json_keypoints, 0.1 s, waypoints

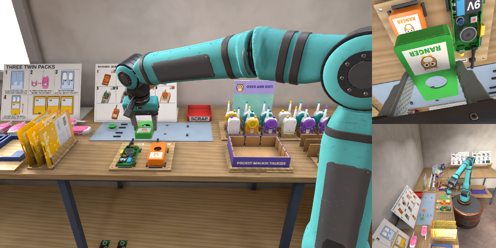R -129 594 140, 17 24 -95, -84 55 -1, 57. Base. Camera -413 -144 523, 47 77 -43, 85 -53 -2
{"arm": {"points": [-149.6, 565.1, 254.1, -96.5, 573.2, 140.0, -161.3, 615.5, 139.2]}, "base": [0.0, 0.0, 0.000]}

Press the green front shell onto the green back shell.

{"arm": {"points": [-156.0, 562.8, 223.9, -107.3, 572.2, 109.4, -163.8, 610.8, 109.0]}, "base": [0.4, -0.3, 0.000]}
